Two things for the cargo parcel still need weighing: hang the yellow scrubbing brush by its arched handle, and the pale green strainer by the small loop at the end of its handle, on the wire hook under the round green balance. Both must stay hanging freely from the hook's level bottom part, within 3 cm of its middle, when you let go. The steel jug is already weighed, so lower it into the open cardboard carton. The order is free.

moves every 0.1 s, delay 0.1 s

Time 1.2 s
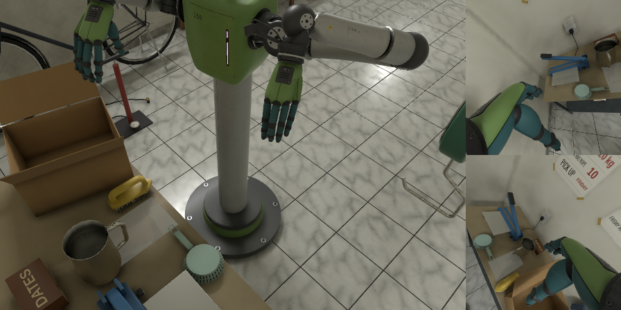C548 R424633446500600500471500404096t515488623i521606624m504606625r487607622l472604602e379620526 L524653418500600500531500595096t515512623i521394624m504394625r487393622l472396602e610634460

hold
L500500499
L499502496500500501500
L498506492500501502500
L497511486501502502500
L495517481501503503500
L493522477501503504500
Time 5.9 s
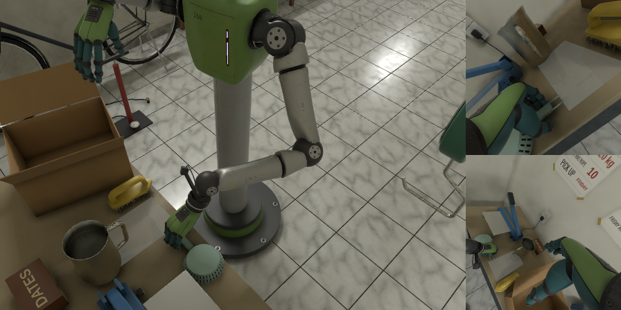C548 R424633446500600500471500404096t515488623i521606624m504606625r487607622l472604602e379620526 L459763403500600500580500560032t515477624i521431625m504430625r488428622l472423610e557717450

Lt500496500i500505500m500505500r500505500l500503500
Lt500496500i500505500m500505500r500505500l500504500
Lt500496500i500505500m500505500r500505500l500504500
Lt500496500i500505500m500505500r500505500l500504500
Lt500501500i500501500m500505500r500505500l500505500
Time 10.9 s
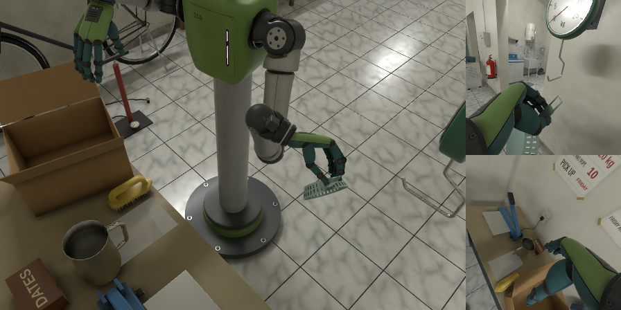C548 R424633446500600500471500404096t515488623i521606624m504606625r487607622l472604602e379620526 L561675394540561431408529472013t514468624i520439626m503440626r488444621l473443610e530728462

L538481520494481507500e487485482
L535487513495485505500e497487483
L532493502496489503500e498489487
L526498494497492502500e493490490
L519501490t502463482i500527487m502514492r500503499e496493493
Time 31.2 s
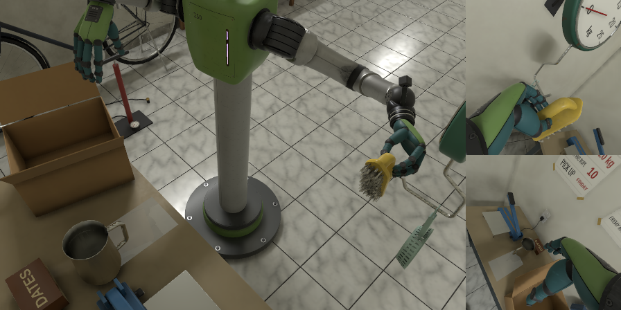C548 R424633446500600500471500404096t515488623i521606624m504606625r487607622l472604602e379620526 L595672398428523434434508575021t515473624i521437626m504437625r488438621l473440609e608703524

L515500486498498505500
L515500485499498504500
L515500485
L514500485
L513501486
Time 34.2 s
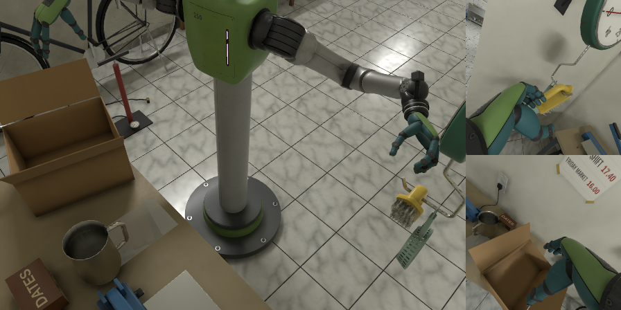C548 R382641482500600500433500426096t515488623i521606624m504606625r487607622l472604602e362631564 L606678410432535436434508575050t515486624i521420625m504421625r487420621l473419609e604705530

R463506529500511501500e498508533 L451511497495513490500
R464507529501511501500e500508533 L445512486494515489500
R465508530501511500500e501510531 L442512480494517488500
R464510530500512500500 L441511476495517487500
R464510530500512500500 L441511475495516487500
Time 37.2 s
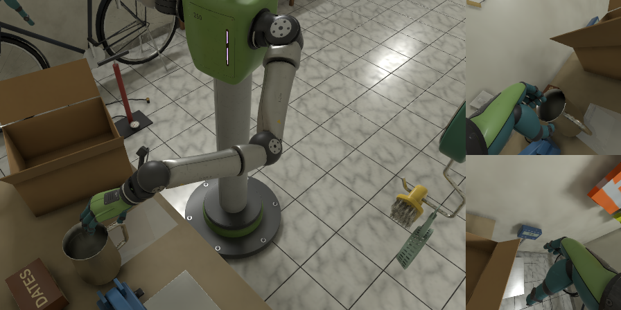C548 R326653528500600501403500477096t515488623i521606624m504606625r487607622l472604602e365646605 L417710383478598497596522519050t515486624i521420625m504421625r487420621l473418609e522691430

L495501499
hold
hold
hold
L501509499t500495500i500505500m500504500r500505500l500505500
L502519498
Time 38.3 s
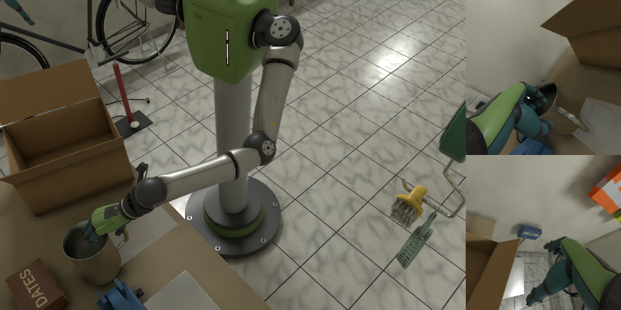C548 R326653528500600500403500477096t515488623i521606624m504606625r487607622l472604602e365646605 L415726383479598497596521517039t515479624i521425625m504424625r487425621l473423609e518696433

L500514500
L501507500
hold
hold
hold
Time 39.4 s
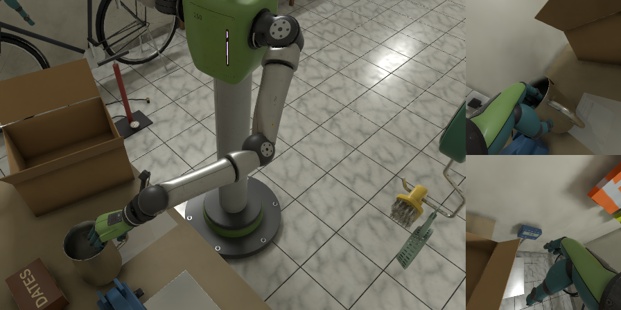C548 R326653528500600500403500477096t515488623i521606624m504606625r487607622l472604602e365646605 L415733383479598496596521517030t515477624i521432625m504430626r487431622l473428609e518698434

Lt500495500i500505500m500506500r500505500
Li500505500m500505500r500505500
Lt500496500i500506500m500506500r500505500
Lt500496500i500500499m500506500r500499500
Lt500496500i500498500m500506500
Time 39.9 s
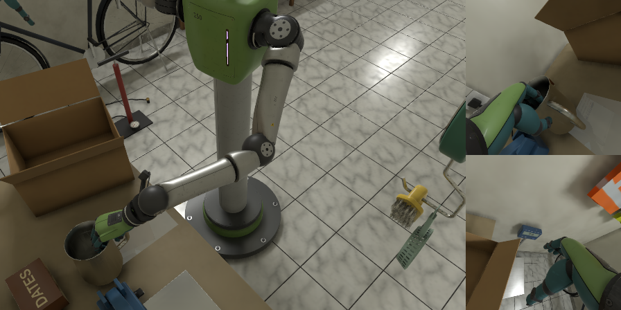C548 R326653528500600500403500477096t515488623i521606624m504606625r487607622l472604602e365646605 L415733383479598496596521517014t515470624i521441626m504440626r487439622l472425609e518698434

Lt500496500m500506500
Lt500496500m500506499
Lt500496500
Lt500496500m500501500
Lt500496500
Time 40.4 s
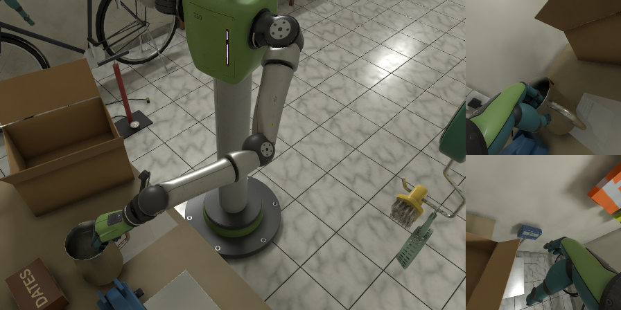C548 R326653528500600500403500477096t515488623i521606624m504606625r487607622l472604602e365646605 L415733383479598496596521517006t515464624i521438626m504447626r487436622l472425609e518698434

Lt500496500
Lt499496500
Lt499496500
Lt501486494i499509497m501506497r500502499l500501500
Lt504472486i499517494m501510495r500504499
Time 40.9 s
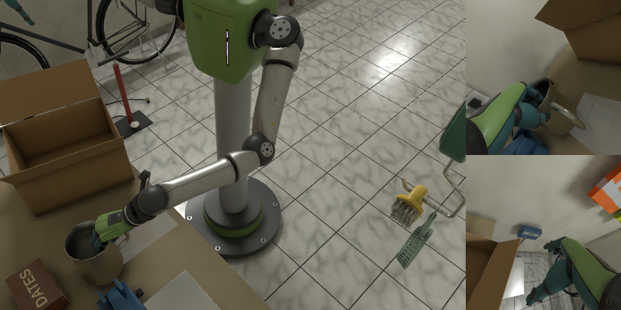C548 R326653528500600500403500477096t515488623i521606624m504606625r487607622l472604602e365646605 L415733383479598496596521517002t515460625i521438626m504447626r487436622l472425609e518698434

Lt506463476i499521490m501515492r501505498l500502500
L499497499t505466478i499520491r501504499l500502500
L499493499t504466479i499521491m500516491r500504499l500502500
L499485499t501467480m497517491l500502500
L500476499t501469481i502522490m499516491r500502500l500502500
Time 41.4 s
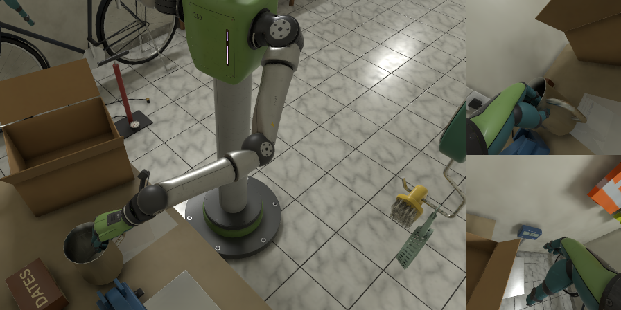C548 R326653528500600500403500477096t515488623i521606624m504606625r487607622l472604602e365646605 L415732383479598497596521517000t519454622i518442625m506447626r488441620l472428609e517698434

L500473500t499472482i504525488m502513492r500502500l500502500
L500477500t495474483i503526487m501509494l500503500
L499485500t492474483m501507496r500502500
L500493499t491475484i500525488r500502500l501503500
L500498500
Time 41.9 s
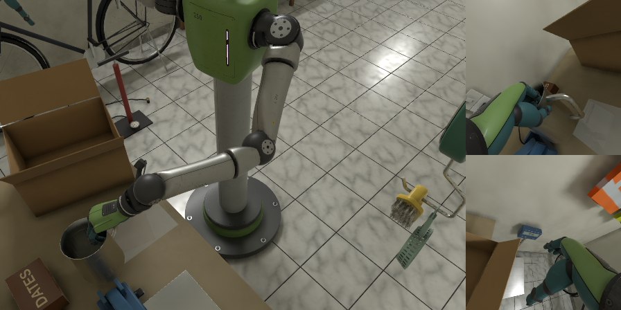C548 R326653528500600500403500477096t515488623i521606624m504606625r487607622l472604602e365646605 L415720382480598496596521517000t525450621i519440625m503453624r488445620l472432609e517694432

Lt489475484r500502500l500503500
hold
L500497500t488474484m503508495r501503499l500502500
L500493500t487474484l500503499
L499487502
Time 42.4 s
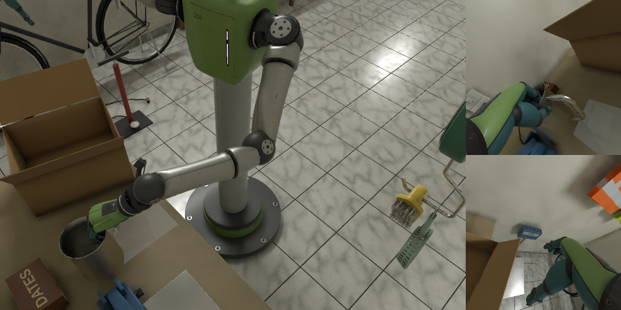C548 R326653528500600500403500477096t515488623i521606624m504606625r487607622l472604602e365646605 L415719382480598497596521517000t525450621i521441625m506452624r488448620l472435609e517693432

L499480504t485474484m498507496
L498474506
L496468508
L494462511
L493457515499500501500e497483493
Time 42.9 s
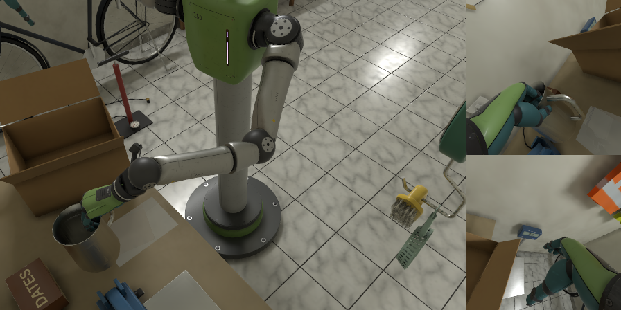C548 R326653528500600500403500477096t515488623i521606624m504606625r487607622l472604602e365646605 L414706385479598497596521517000t525450621i521441625m506452624r488449619l472438608e517690430

L492453520
L493451524
L492450526
L492451525
L492452524500500501500
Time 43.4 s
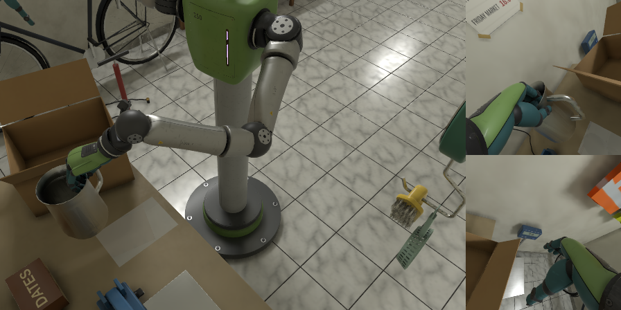C548 R326653528500600501403500477096t515488623i521606624m504606625r487607622l472604602e365646605 L409680397479598496596522517000t525451621i521441625m506452624r488449619l472438608e514680427

L491453524
L489454525
L488457526
L486462529499500501500
L484467533499500502500
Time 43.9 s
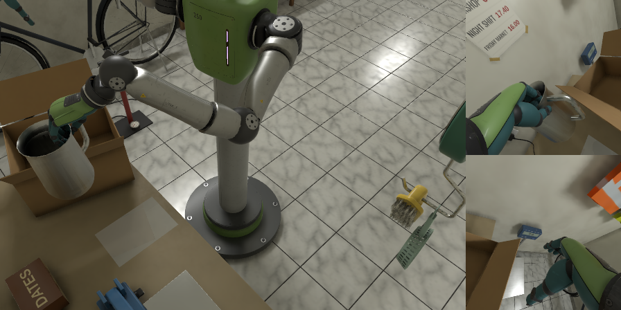C548 R326653528500600501403500477096t515488623i521606624m504606625r487607622l472604602e365646605 L404656411478597496596523517000t525451621i521441625m506452624r488449619l472438608e505667427

L481473538
L479479542
L477487543499500502500e480489510
L475493543
L475502541
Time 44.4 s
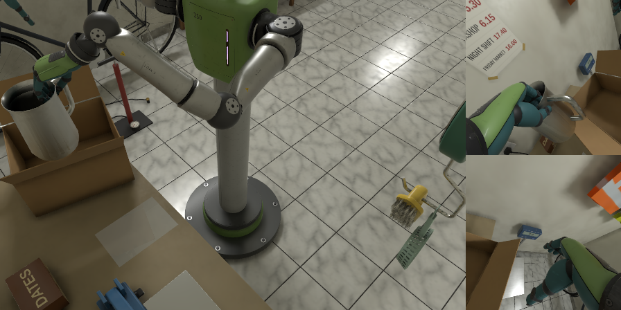C548 R326653528500600501403500477096t515488623i521606624m504606625r487607622l472604602e365646605 L392645433475597494595525517000t525451621i521441625m506452624r488449619l472438608e493658431

L478511538500500501500
L481520534500500502500
R501500500 L483528532
L485534531
L489539531e498517505
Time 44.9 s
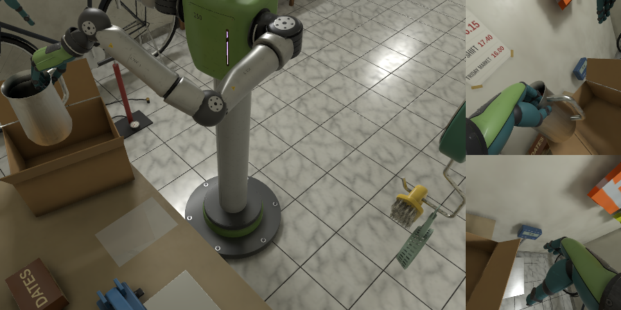C548 R326653528500600501403500477096t515488623i521606624m504606625r487607622l472604602e365646605 L381655453474596494595527517000t525451621i521441625m506452624r488449619l472438608e484662438

R500500500 L490542529e501513502
L488544527e500510502
L486544527e498507504
L486544527e496501503
L488545527e496494502
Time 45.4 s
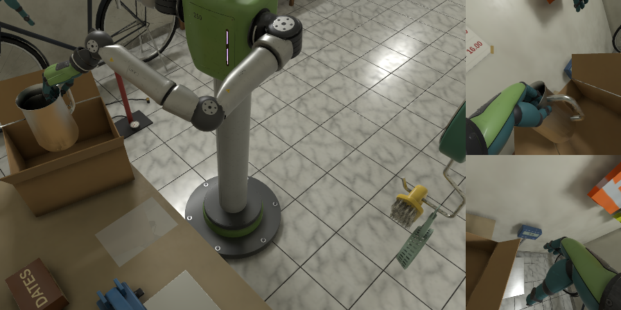C548 R326653528500600500403500477096t515488623i521606624m504606625r487607622l472604602e365646605 L374676467474596494595527517000t525451621i521441625m506452624r488449619l472438608e482669441

L490544525500500501500e495490502
L492544520t486474483i498525487m499506496e494497504
L493545514e495512508
L495545511e497523509
L497545509i497522490m500509495e498526510
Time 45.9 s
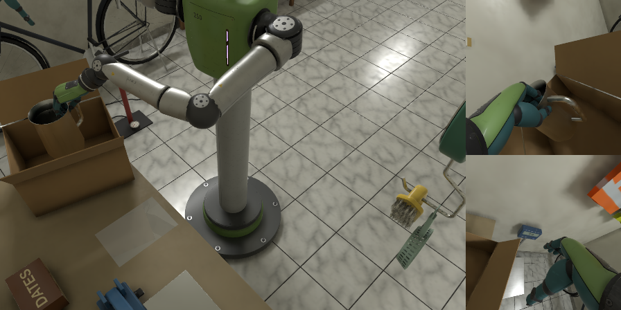C548 R326653528500600501403500477096t515488623i521606624m504606625r487607622l472604602e365646605 L368704479474596494595527517000t525451621i523441625m505451625r488447620l472438608e479669443

L498543507e500525509
L499540504t486472482i495520490r500503499e501522508
L500532502t486469481i492517492m501510494r500506498
L500526501i494521490
L500519500t490471482i499526487
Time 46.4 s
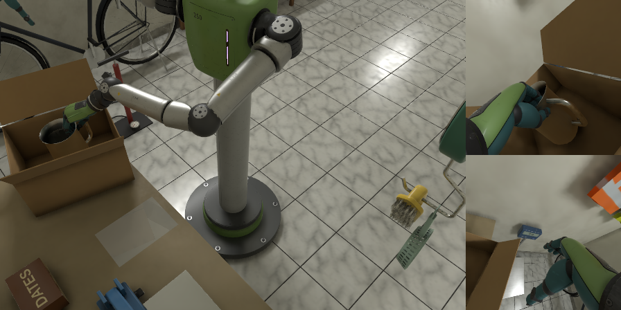C548 R326653528500600500403500477096t515488623i521606624m504606625r487607622l472604602e365646605 L368726482474596494595527517000t521452622i520439625m505450625r488448620l472437608e479682448

L500513499t490472482i501528486m499509494
L501507499
L501504500i500526487m500510494
L500502500m502512493
L500501500499500500500
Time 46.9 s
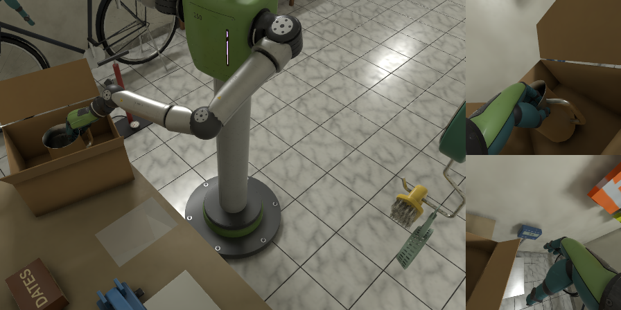C548 R326653528500600500403500477096t515488623i521606624m504606625r487607622l472604602e365646605 L368731482473596494595527517000t521452622i519440625m503450625r488448620l472437608e480686449

Li500526487m501511494r501503499
hold
Lm500510494r501504498
L499502501t495486493i499514495m500505497r500502499
L499503501t499500500i499500500m499500500r499500500
